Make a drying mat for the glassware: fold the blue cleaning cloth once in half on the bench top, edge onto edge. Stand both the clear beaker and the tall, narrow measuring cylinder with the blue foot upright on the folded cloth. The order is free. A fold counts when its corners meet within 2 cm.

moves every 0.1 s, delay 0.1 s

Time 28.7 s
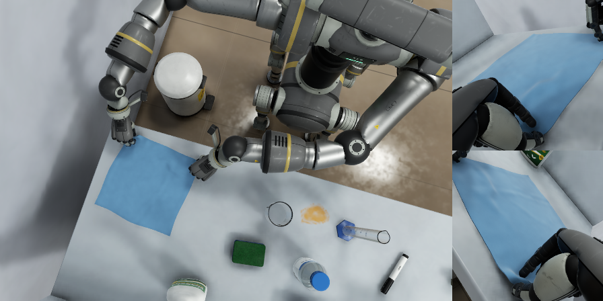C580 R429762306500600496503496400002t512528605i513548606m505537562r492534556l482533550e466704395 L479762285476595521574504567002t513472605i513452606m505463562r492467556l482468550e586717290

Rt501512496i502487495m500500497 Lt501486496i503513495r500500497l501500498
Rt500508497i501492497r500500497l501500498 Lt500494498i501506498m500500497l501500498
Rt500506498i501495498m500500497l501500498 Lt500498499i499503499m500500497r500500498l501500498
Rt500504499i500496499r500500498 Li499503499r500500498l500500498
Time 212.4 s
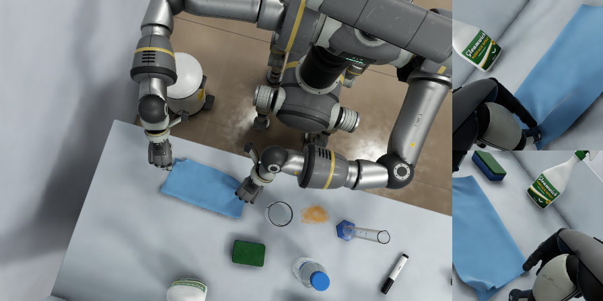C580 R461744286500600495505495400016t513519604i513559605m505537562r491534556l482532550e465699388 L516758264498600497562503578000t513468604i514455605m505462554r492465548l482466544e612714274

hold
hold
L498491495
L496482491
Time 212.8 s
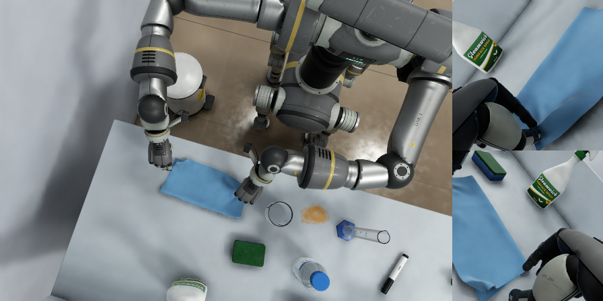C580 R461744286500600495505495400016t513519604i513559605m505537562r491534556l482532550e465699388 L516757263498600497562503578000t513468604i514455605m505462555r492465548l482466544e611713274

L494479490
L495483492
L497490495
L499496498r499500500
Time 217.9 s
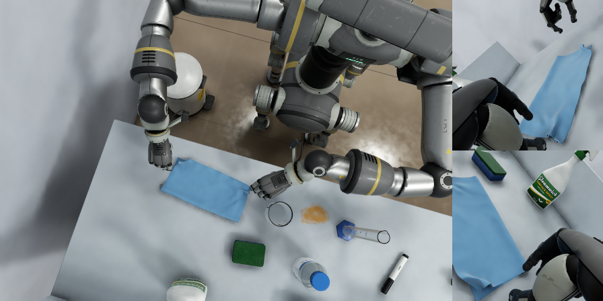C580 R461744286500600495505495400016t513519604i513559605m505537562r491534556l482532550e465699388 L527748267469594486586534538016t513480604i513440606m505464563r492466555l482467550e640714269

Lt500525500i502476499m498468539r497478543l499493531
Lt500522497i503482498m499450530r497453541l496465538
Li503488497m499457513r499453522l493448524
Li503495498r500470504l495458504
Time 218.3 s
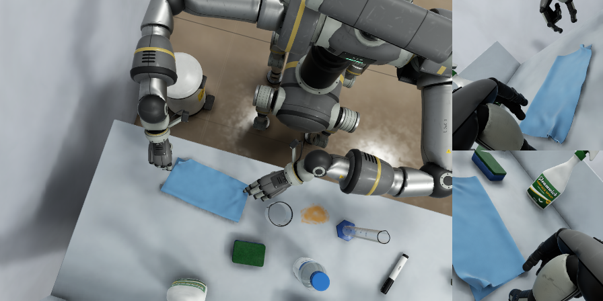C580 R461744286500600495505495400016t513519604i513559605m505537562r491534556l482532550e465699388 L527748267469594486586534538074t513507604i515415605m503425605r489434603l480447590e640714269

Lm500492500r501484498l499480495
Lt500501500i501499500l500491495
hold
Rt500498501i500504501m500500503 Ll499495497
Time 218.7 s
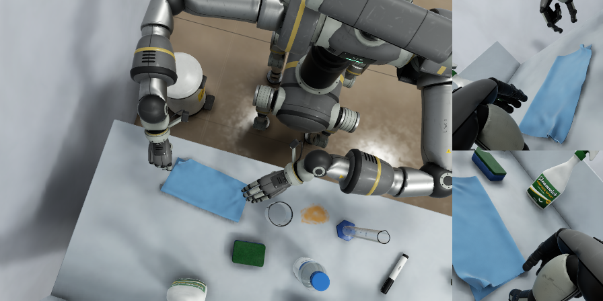C580 R461744286500600495505495400016t513519604i513559605m505537562r491534556l482532550e465699388 L527748267469594486586534538081t513511603i518411604m503410605r490411602l477417588e640714269

Rt500489502i500514502m499502516r500497508l501500502 Ll499496498
Rt500479501i501522501m498518534r499504529l501499518
Rt500475499i503521499m497540538r497531545l498517537
Rt500481497i505516497m499549524r495554535l493546534
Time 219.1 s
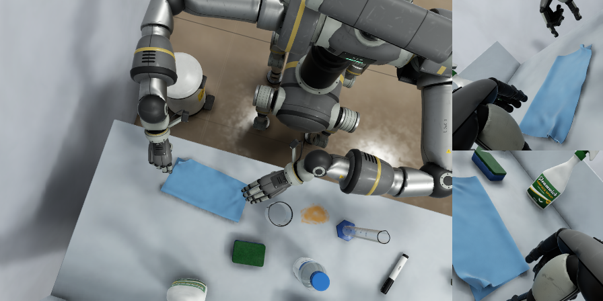C580 R461744286500600495505495400045t512504606i513578607m504546590r492533577l483530563e465699388 L527748267469594486586534538081t513510603i518411604m503410605r490410602l476413586e640714269

Rm500530507r499549515l493551516
Rm501516500r502528500
Rm500506499r502511498l501513495
Rl501507496
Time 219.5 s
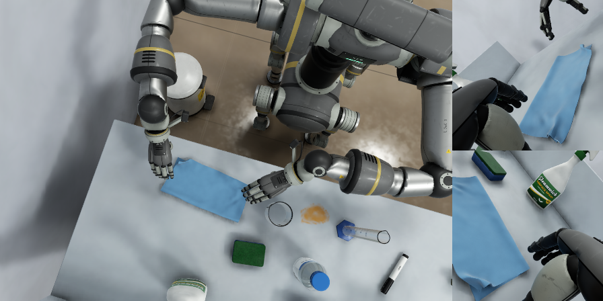C580 R461744286500600495505495400080t512490603i518589604m503587606r489588603l476583589e465699388 L527748267469594486586534538081t513511603i518411604m503410605r490410602l476412586e640714269

hold
R503498499m500501500 L500495500501500500500t500492501i500507501m500503500r500504500l500502501
R509493496501500500500 L501486500502498498500t500489501i500510501m500507500r500507500l500505503
R517487492l500499501 L504473499502496497500t500487501i500511501m500509500r500510500l500507503
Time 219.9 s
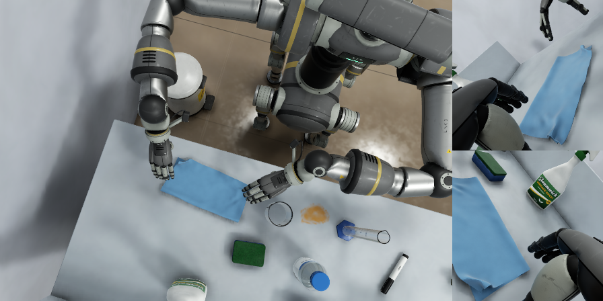C580 R462743285500600496505496400080t512490603i518589604m503590605r490590602l477588585e465699388 L527747267469594487586534538080t513506604i518416605m503412605r490413602l476414587e640714268

R525481488l500499501 L508461499502495496500i500510500m500510500r500510500l501507503
R532478484500499500500l500500501 L512455496503494496500t500494500i500505500m500511500r500510500l501507503e503464498
R535477482 L516452493503493495500t500495500i500504500m500505500r500506500l500507502
R537479481501499500500 L521454490504493495500t500497500m500505500r500504500
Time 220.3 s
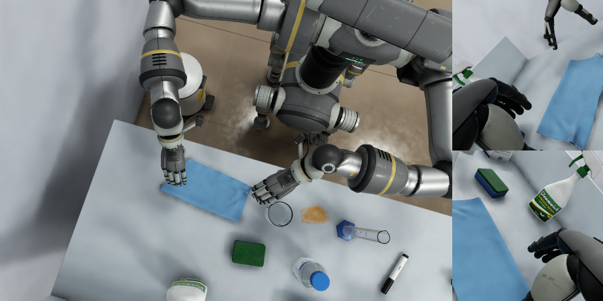C580 R474735280500600496506496400080t512489603i518589604m503590605r490590602l477587586e465695384 L531730266475596488584527546057t513495604i518427605m503425605r490426602l477422591e640703268

R539481481 L526456488504494495500t500496500i500502500m500501500
R540484481501499500500e503485474 L531461486504494495500t500499500
R541487480e504487472 L534465483503493495500t500499500m500501500
R541491480 L536469481503494495500t500501500m500502500
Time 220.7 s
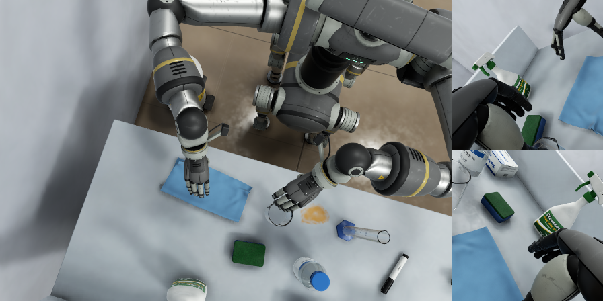C580 R490728272500600498507498400080t512489603i518589604m503590605r490590602l477586587e466688373 L543713261484598491581518556051t513492605i518429605m503427605r490428602l477427591e646690269

R542493480501499500500 L538471480503495496500
R543495479 L540473480502496497500e528487507
R543498479 L540473480501496497500e528486509
R542501479500499500500 L540474479502496496500
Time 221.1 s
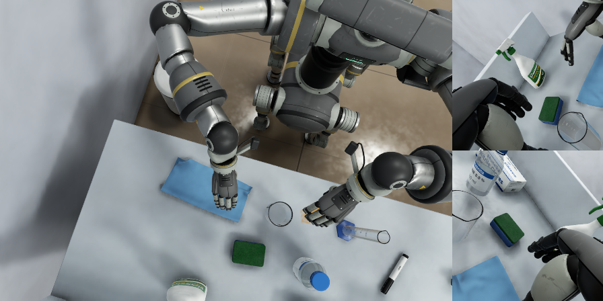C580 R508725263500600499508499400080t512489603i518589604m503590605r490590602l477586587e469681359 L560700252489599494578512562051t513492605i518429605m503429605r490428602l477427591e657684271

R542502479 L540475479503495496500
R542504480501499500500e518492464 L541478478503494496500
R542506480 L543482477503495496500
R540508480 L543488477502496496500
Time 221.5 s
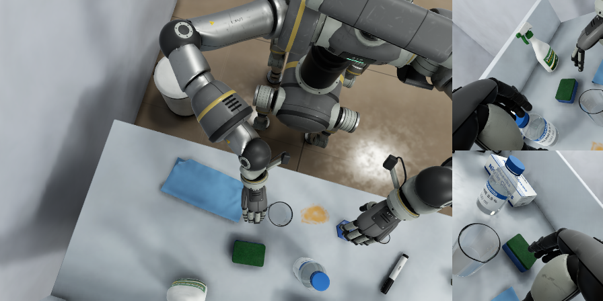C580 R526726255500600500510500400080t512489603i518589604m503590605r490590602l477586587e477676344 L578690243495600497573505568051t513492605i518429605m503429605r490428602l477427591e667680275

R538509481 L542498478501497497500
R532510484 L536506481501497498500
R523509489500499500500 L526510486501497498500
R513506494 L514508492
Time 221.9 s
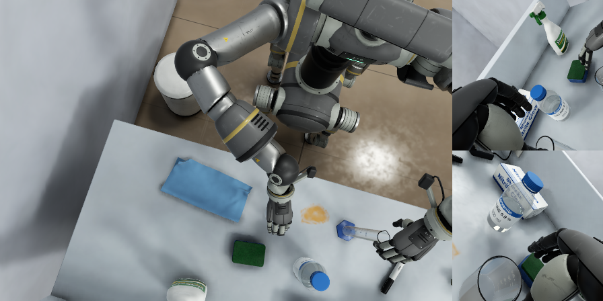C580 R541730247500600500510500400080t512489603i518589604m503590605r490590602l477586587e486673331 L594690235499600500570501571051t513492605i518429605m503429605r490428602l477427591e676682278

L505505497e504499502
hold
R500500500
hold
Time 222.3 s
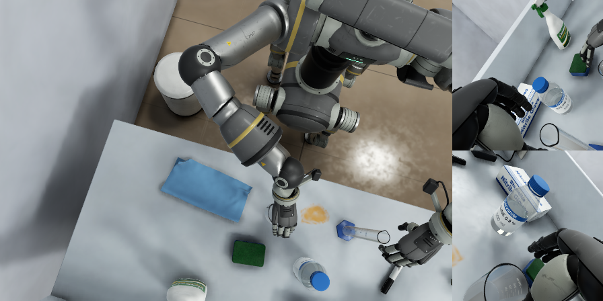C580 R543731246500600500510500401080t512489603i518589604m503590605r490590602l477586587e488674328 L597692234500600500569500572051t513492605i518429605m503429605r490428602l477427591e678682279

hold
R499508500 L500508500
R499516500e497510498 L500516499
R499521499 L501521498
R499521499 L500521499
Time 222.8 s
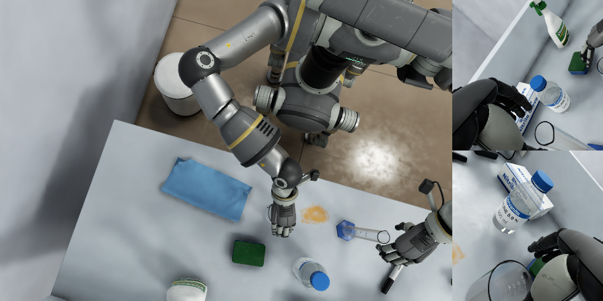C580 R543736246500600500510500401080t512489603i518589604m503590605r490590602l477586587e488675327 L597696233500600499569500572051t513492605i518429605m503429605r490428602l477427591e679684279

R500520500 L500521500
R500520501 L501520501
R500518500 L500518500
R500516500 L500515500
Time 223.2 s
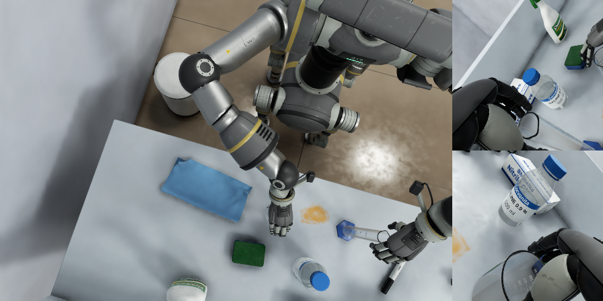C580 R543744246500600500510500401080t512489603i518589604m503590605r490590602l477586587e488679326 L597705233500600500569500572051t513492605i518429605m503429605r490428602l477427591e681688279

R500509500 L500509500
hold
hold
hold
Rt500505501m500496500r500496500l500497502 Lt500497500i500503500m500504500r500504500l500505500
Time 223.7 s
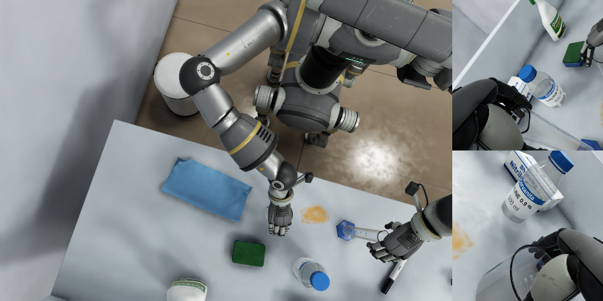C580 R543747246500600500510500401080t512489603i518590604m503590605r490590602l477586587e488681325 L597708233500600500569500572051t513492605i518429605m503429605r490428602l477427591e682690279

Rm500493500r500493500l500494503 Lt500493500i500507500m500507500r500507500l500508500
Rm500490500r500491500l500492504 Lt500490500i500509500m500510500r500510500l500510500
Rm500490500r500490500l500491503 Lt500489500i500510500m500511500r500510500l500510500
Rm500489500r500490500l500497501 Lt500489500i500511500m500511500r500511500l500506500
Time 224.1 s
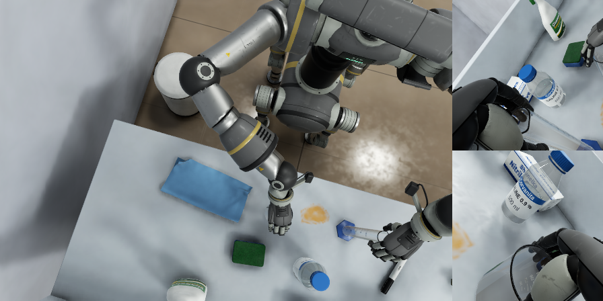C580 R543747246500600500510500401079t512493604i518590604m503581605r490581602l477579590e488681325 L597708233500600500569500572035t513484605i518437605m503438606r490437602l477437592e682690279

Rt500510502i500495502m500501500r500501500l500504499 Lt500491500i500506500m500506500r500505500l500505500
Rt500519502i500491503m500501500r500504500 Lt500500499i500502500m500501500r500505500l500505500
Rt501525502i500488503m500498500 Lt501492498i500505499m500502499r500504500l500505500
Rt501521501m500495500 Lt501484495i499509497m500504498
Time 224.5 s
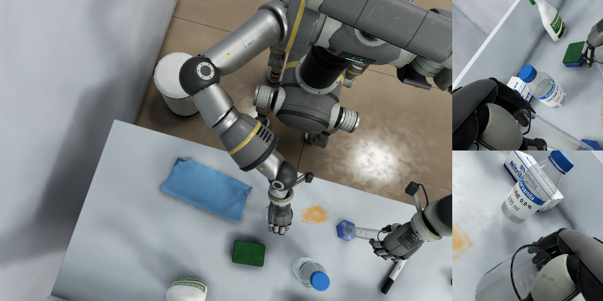C580 R543747246500600500510500401071t512499605i518588605m503579605r490580602l477580590e488681325 L597708233500600500569500572027t513481605i518441606m503443606r490446602l476444592e682690279

Rt501517501i499488503m500494500 Lt502478493i499512496m500506497
Rm500493500 Lt502480494
Lt502480494i500514497m501507498r500502500l501502500
Ri499489503
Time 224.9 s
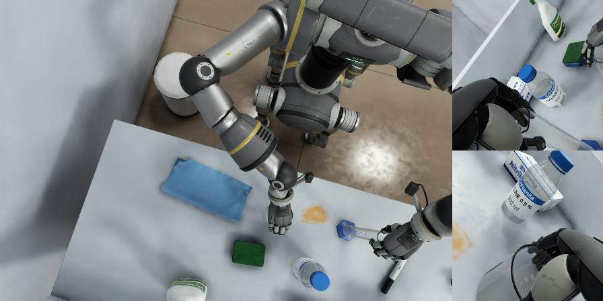C580 R543747246500600500510500401069t512501605i518588605m503579605r490580602l477580590e488681325 L597708233500600500569500572023t513478604i518441605m503444605r490448602l476446592e682690279

Lt501480494i499514496
hold
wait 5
Rt501513501i499500500m501494500
hold
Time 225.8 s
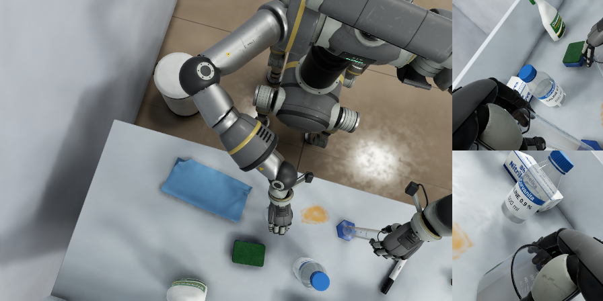C580 R543747246500600500510500401070t512501605i518589604m503579605r490580602l477580590e488681325 L597708233500600500569500572024t513479604i517442606m504444606r490450602l477448592e682690279

Ri500498501
Rt500511501
Ri500495502
Ri500496502
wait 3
Rt500504500i499494502m500498500r500499500l500501500
Rt500512500i499490503m500496500
Rt501521500i499487504m500494500
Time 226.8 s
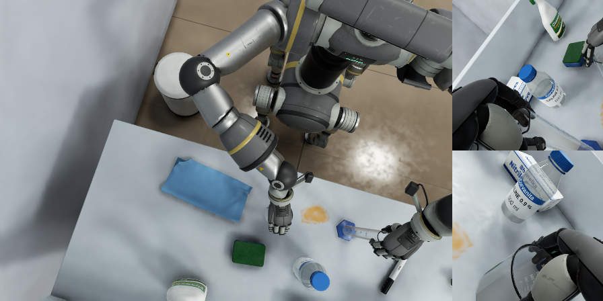C580 R543747246500600500510500401071t513500605i518590604m503579606r490580602l477580590e488681325 L597708233500600500569500572024t513479604i517442606m504444606r490450602l477448592e682690279

R500500500t501522500i499490503 L500499500
R500495500t501521500l500499500 L500494500
R500490500 L500489500
R500486500 L500486500
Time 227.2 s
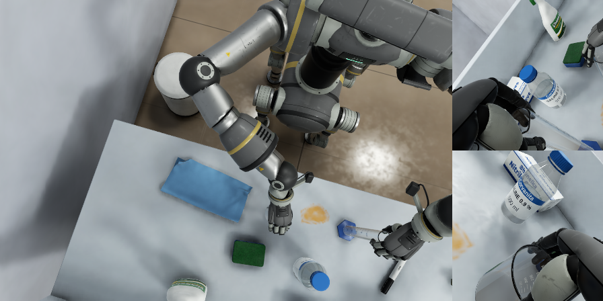C580 R543746246500600500510500401069t513502605i518588605m503578606r490579602l477580590e488681325 L597707233500600500569500572024t513479604i517442606m504444606r490450602l477448592e682690279

R500487500 L500487501
R500492500
R500497500
L500500500
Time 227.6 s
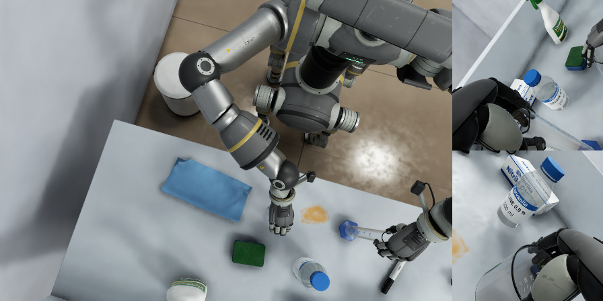C580 R543742246500600500510500401069t513502605i518588605m503578606r490579602l477579590e488678326 L597703233500600500569500572024t513479604i517442606m504444606r490450602l477448592e681688279

L500499500
hold
hold
R492494503e494502507 L491494502501501500500e493493498
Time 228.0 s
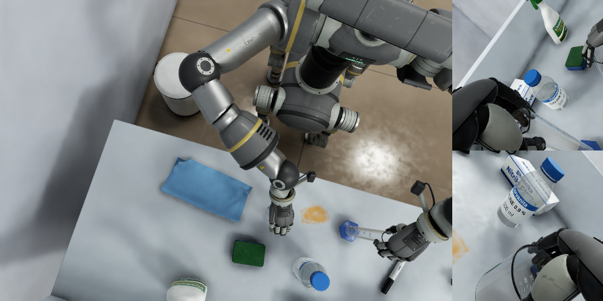C580 R543742246500600500510500401069t513502605i518588605m503578606r490579602l477579590e488678326 L597702233500600500569500572024t513479604i517442606m504444606r490450602l477448592e681688279

R483487506500501500500 L480488506501502500500e484488494
R469484511 L465484511500503500500e474486491
R461486515 L456486513500504500500e466487489
R455490517500501500500 L450489514499506500500
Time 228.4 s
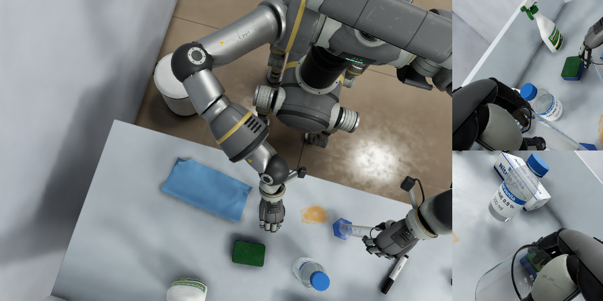C580 R534737249500600500509500400069t513502605i518588605m503578606r490579602l477580590e483678331 L586698236500600500572500570023t513479604i517442606m504444606r490450602l477448592e675684276

R452494519500502500500 L448494516499508500500
R451498519 L447497515500508500500
R451499518500501500500i500492502 L447499515500506500500e457492494
R451499518500502500500 L447500516500505500500e457492497
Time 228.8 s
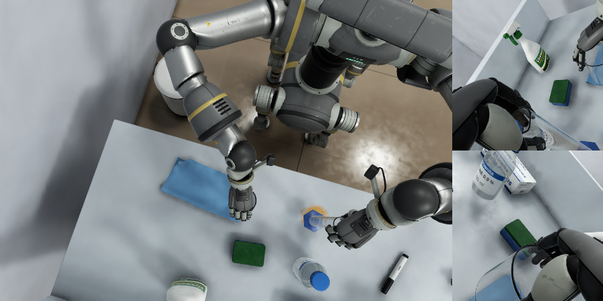C580 R514735257500600500508500400069t513502605i518588605m503578606r490579602l477579590e474680347 L564695242500600500579500562023t513479604i517442606m504444606r490450602l477448592e657681272

R451499519 L448499516500506500500e455493499
R452500519501501500500 L448499515500506500500e453496501
R452500518501501500500 L448500515500505501500e453496504
R455499516500502500500 L447500515500505501500e453496507
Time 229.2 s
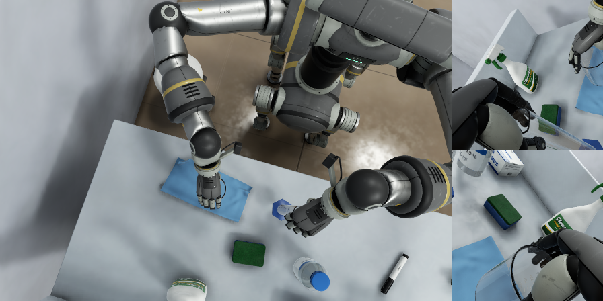C580 R493735265500600500506500400069t513502605i519589604m503578606r490579602l477580590e468685361 L542695249501600500584499555023t513479604i517442606m504444606r490450602l477448592e638678271

R461500515 L448499516500506500500e451496511
R469505512 L447499516500506500500e450497515
R477510509 L448500516500506501500e451493519
R487517505 L451501515499506500500e455488524
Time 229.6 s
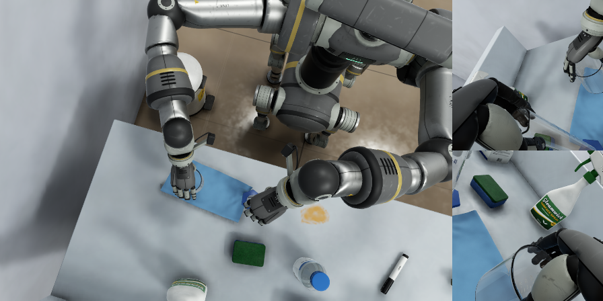C580 R477736271500600500504500400069t513502605i519589604m503578606r490579602l477580590e466689371 L519695255500600501588499548023t513479604i517442606m504444606r490450602l477448592e617676276

R494521502i498492502 L456500513499506500500e458489526
R498520501 L464502510e464497523
R500514500 L473508507500502501500e473505516
R501510500 L484516505
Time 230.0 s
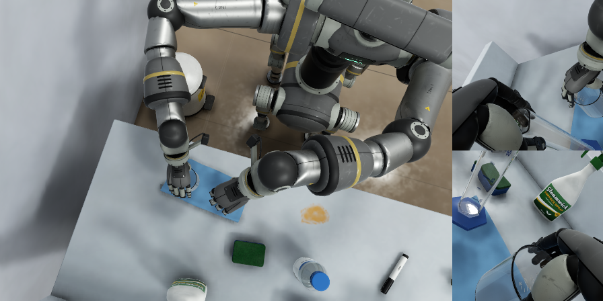C580 R475744272500600500504500400069t513502605i518589604m503578606r490579602l477579590e465692372 L502696260501600500591499542023t513479604i517442606m504444606r490450602l477448592e598673286

R501508499 L492521502
R501505499 L497520500
L499516500
L501511501
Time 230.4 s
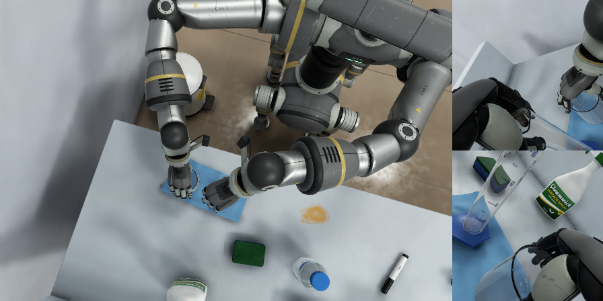C580 R475747271500600500504500400069t513502605i518589604m503578606r490579602l477579590e465692372 L498704261500600500591500541023t513479604i517442606m504444606r490450602l477448592e595677287

R500501501 L501509500
L500505499
hold
hold
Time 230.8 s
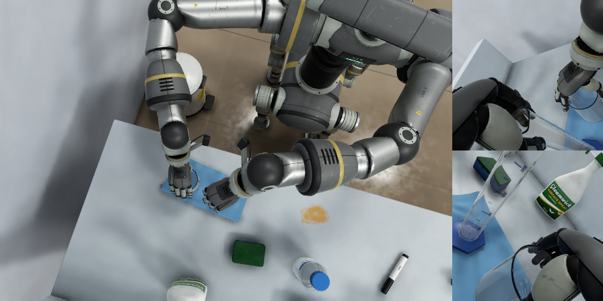C580 R475747271500600500504500400069t513502605i518589604m503578606r490579602l477579590e465693372 L498708261500600500591500541023t513479604i517442605m504444606r490450602l477448592e596679285

Rt500516501i499495502m501496500l500499501 Lt502485496i500510498m500506498
Rt500505501i500498501m500499500l500501500 L500500500t501495499i500503499m500502499
Rt500499500i500501500m500501500 Lt500501500i500499500m500499500
Rr500501500 Lr500499500l500499500
Rr500502500l500501499 Lt499500500m500499500r500498500l500498500
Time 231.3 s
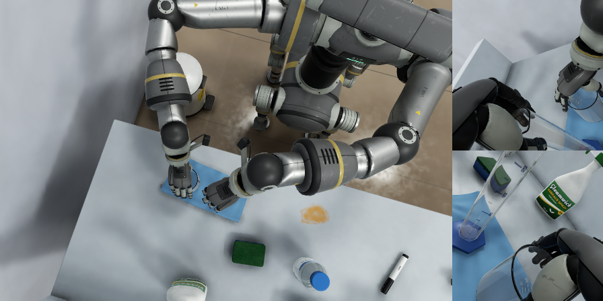C580 R475747272500600500504500400073t512499605i518590604m503580606r490579602l477580590e465693372 L498708261500600500591500541027t513481605i518440606m503443606r490450602l477448592e596679285

Rt500500501m500501500l500502499 L500500500t499500500i500499500m500499500r500498500l500498500
Rt500498500m500503500r500504500l500504498 Lt500503500i500497500m500497500r500496500l500496500
Rt501493499m500509500r500507500l500506497 Lt500506500i499493500m500493500r500491500l500491500
Rt501492498i500498501m500509500l500506497 Lt500508500i500492500m500490500r500489500l500487501
Rt501493498r500506500l499507496 Lt500509500i500491500m500489500r500485500l500487500
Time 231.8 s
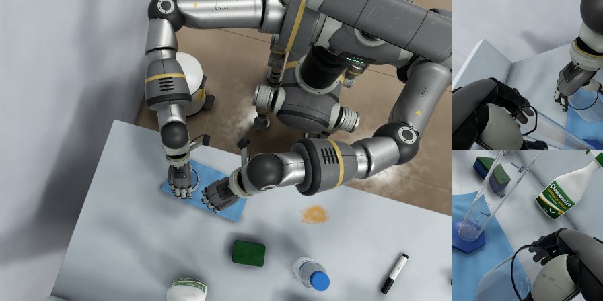C580 R475747272500600500504500400080t513492604i518590604m503586606r490586602l477582589e465693372 L498708261500600500591500541036t513485605i517435606m503438606r490442602l477440592e596679285

Rt500495498r500503500 Lr500489500l500489500
Rt500499500i499499501 Li500498500r500493500
Rt500501501
hold
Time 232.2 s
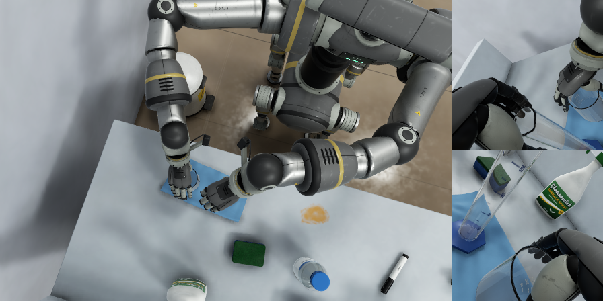C580 R475747272500600500504500400080t513487602i518588605m503590606r490590602l477585587e465693372 L498708261500600500591500541051t513492605i518428606m503429606r490429602l477427592e596679285

Rt500503501
Ll500499499
Rt500504502i500501500
R500500499 Ll500500499
R500500498t500504501
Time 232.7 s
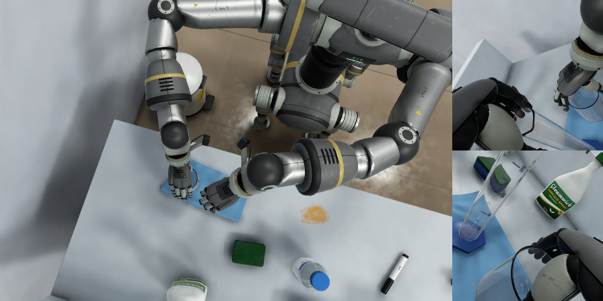C580 R475747272500600500504500400080t513488603i517588604m503590606r490590602l477586587e465693372 L498708261500600500591500541052t513493605i518429606m503429606r490429602l477426592e596679285

hold
R500499498 L500499500l500500501
R500493499 L500491500
R500484499i501499500 L500482500
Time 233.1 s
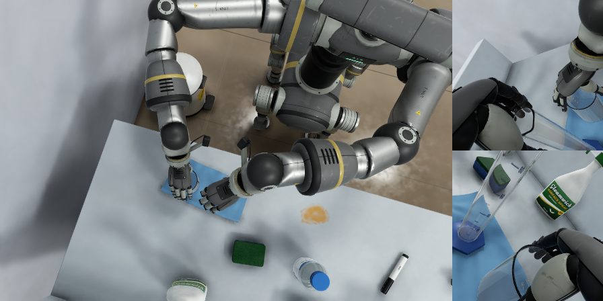C580 R475746271500600500504500400080t513489603i517590604m503590606r490590602l477586587e465692371 L498708261500600500591500541052t513493605i518429606m503429606r490429602l477426591e596679285

R500476500 L500474501
R500472501t500499500 L501471501
R499472503t500498500i500501500 L505472501
R498474507 L511474501e508483502
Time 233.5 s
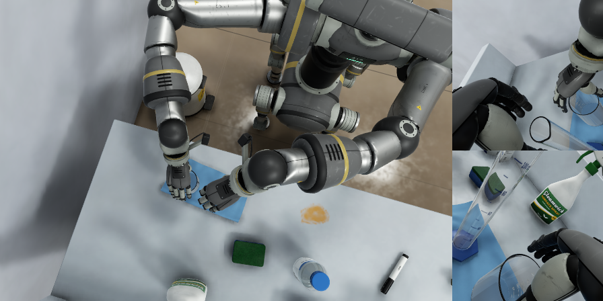C580 R475738271500600500504500400080t513492604i518589604m503590606r490590602l477586587e466690372 L499698262500600500591500541052t513493605i518429606m503429606r490429602l477427592e594675288

R495480517 L523480503e527478492
R493485529 L535487506e543479483
R491490538 L544492508e551485479
R490492540 L546493508e551489482
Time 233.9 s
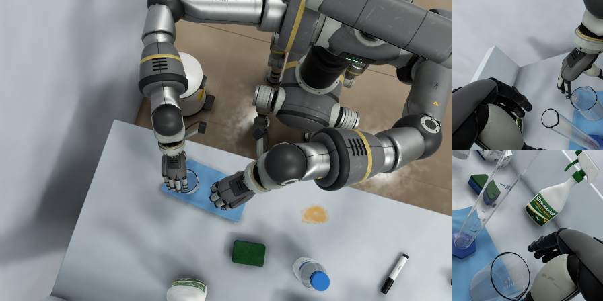C580 R473729278500600500504500400080t513490603i518590604m503590606r490590602l477586587e465691379 L508689263500600500591500541052t513493605i518429606m503429606r490429602l477427592e604667286

R490493539 L544493508
R491494536 L540494507
R493496527 L530496505
R495497517 L520498503
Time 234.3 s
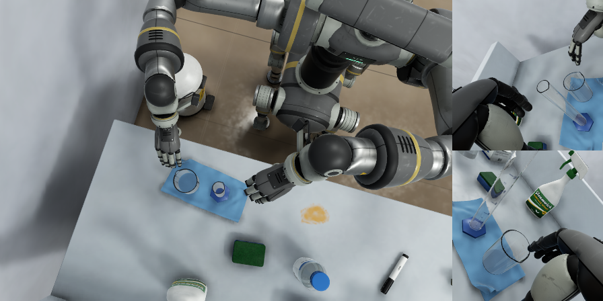C580 R469726294500600499504499400080t513490603i518590604m503590606r490590602l477586587e466699394 L526686266500600500591501541052t513493605i518429606m503429606r490429602l477427592e624663279

R497499508 L509499502
hold
R500500500
hold
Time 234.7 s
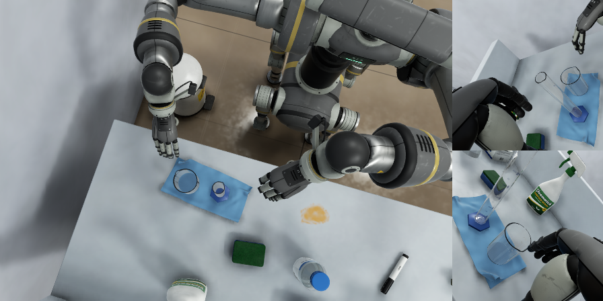C580 R468725299500600500504500400080t513490603i518590604m503590606r490590602l477586587e467702397 L532686267500600500591500541052t513493605i518429606m503429606r490429602l477427592e629663278

L500500500
hold
hold
hold
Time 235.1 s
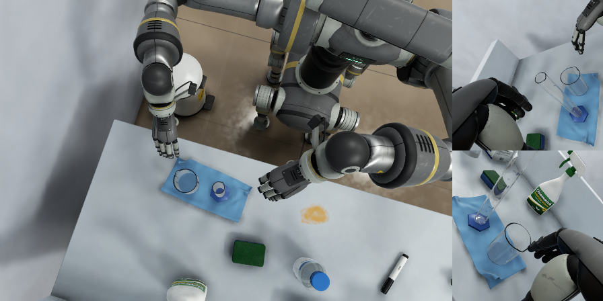C580 R468725299500600500504500400080t513490603i518590604m503590606r490590602l477586587e467702397 L531686267500600500591500541052t513493605i518429606m503429606r490429602l477427592e629663278

hold
hold
hold
hold
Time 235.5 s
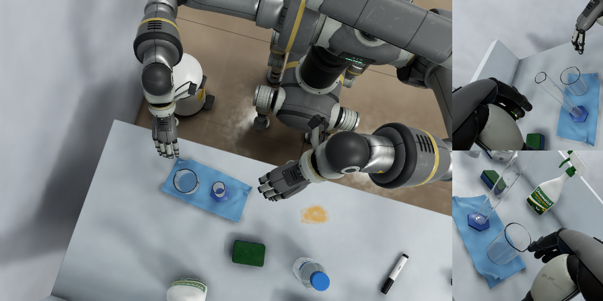C580 R468725299500600500504500400080t513490603i518590604m503590606r490590602l477586587e467702397 L531686267500600500591500541052t513493605i518429606m503429606r490429602l477427592e629663278

done
